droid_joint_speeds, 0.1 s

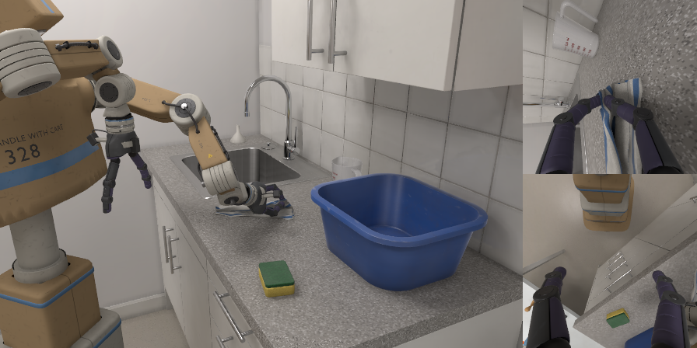R joints 116 -17 -90 87 -84 24 105, 282 38 198, 0 0 -100, 0 100 0, 126, tips 0 -74 146, 0 74 147. L joints 83 4 -141 56 -83 -28 -111, 513 438 39, 35 81 -47, 19 -55 -81, 0, tips 0 -1 145, 0 -17 146. Torso joints 587. Camera 892 -703 567, -34 88 -34, 93 36 -1

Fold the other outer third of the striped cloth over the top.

[0.00, 0.00, 0.00, 0.00, 0.00, 0.00, 0.00, 0.00, 0.000, 0.000, 0.000, 0.000, 0.000, 0.000, -0.05, -0.06, -0.02, 0.05, 0.03, -0.11, 0.09, 1.00, 0.000, 0.000, 0.000, 0.000, 0.000, 0.000, 0.000]
